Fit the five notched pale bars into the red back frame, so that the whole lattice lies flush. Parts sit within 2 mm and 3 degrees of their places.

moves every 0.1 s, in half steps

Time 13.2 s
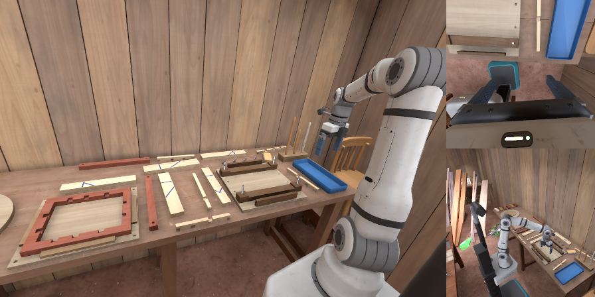C526 R617590449500600500587500550110e600503362

hold
B500500503
B500500510
B500500521
B500500534
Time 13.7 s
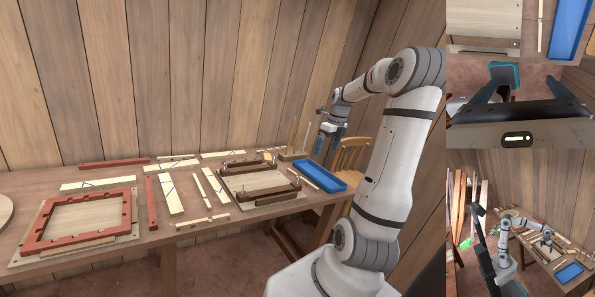C526 R615590449500600500586500551110e599503362

R498500499 B500500547
B500500558
R497500501 B500501571
B500501583
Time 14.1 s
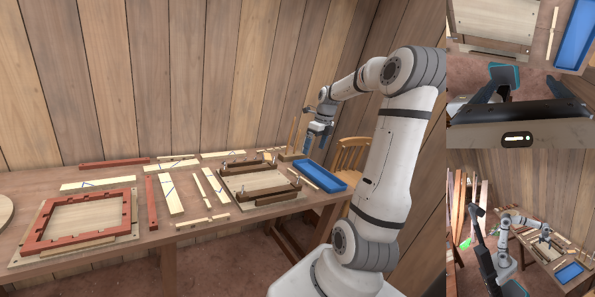C526 R600590450500600500579500561110e596503361

B500501595
B500502603
R498500499 B501502609
R498500499500498500500 B501503616
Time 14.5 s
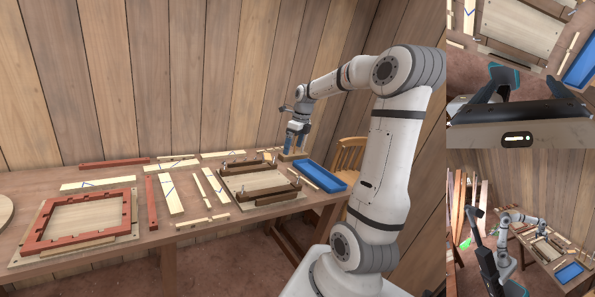C526 R575590446499600500565500576110e590503359

B501503619
B499503618
B502506615
B503507611
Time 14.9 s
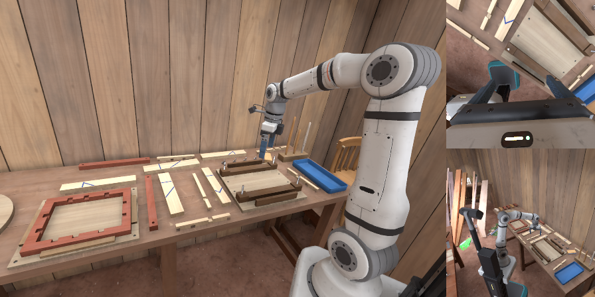C526 R544590435500600500542500591110e582503355

B499503605
B498505599
B500510586
B498508582
